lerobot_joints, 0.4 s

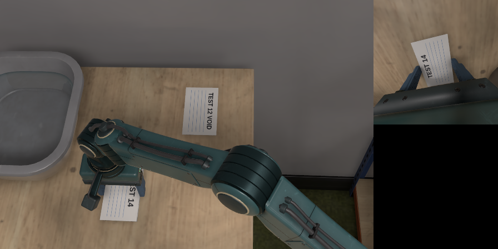R joints -18 51 70 0 59 63, 559 178 16, 0 0 -100, 71 71 0, 75. Camera 101 293 977, 43 -28 -86, -65 -75 -8
{"j1.pos": -17.6, "j2.pos": 50.8, "j3.pos": 70.0, "j4.pos": -0.2, "j5.pos": 59.2, "j6.pos": 62.5, "grip.pos": 68}

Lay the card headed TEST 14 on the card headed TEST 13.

{"j1.pos": -17.6, "j2.pos": 50.8, "j3.pos": 70.2, "j4.pos": -0.2, "j5.pos": 59.0, "j6.pos": 62.6, "grip.pos": 84}
